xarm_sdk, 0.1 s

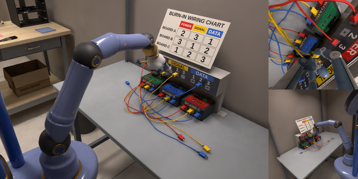R 678 24 1034, 55 1 -84, 84 4 55, 22, tips 0 28 101, 14 4 144, -14 4 144. Base. Camera -133 -618 1569, 59 61 -53, 73 -68 3
arm.set_servo_cartesian([678.3, 23.6, 1033.9, 146.9, 1.0, 92.3])
arm.set_gripper_position(134)
arm.move_thumb(0.0, 28.1, 100.6)
arm.move_index(14.2, 3.7, 143.6)
arm.move_middle(-14.2, 4.0, 143.7)
base.move(0.0, 0.0, 0.0)

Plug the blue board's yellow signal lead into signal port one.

arm.set_servo_cartesian([688.7, 25.1, 1029.7, 146.4, 1.2, 90.3])
arm.set_gripper_position(45)
arm.move_thumb(0.0, 28.0, 100.6)
arm.move_index(-2.0, 2.5, 136.0)
arm.move_middle(1.6, 2.2, 136.0)
base.move(0.2, 0.0, 0.0)
